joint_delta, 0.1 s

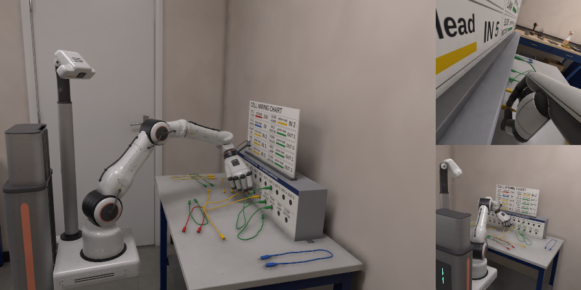R joints -22 34 72 -73 102 106, 726 82 49, 32 -8 -94, -21 -98 2, 0, tips 24 52 154, 26 77 157, 9 64 89, -15 61 80, -31 59 73. Torso joints 284. Base. Camera 37 -1193 573, 37 91 -20, 93 -37 4

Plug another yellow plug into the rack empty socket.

R503519469493524490501t504521489i504481487m500499500r500500500l501500500 B500500500
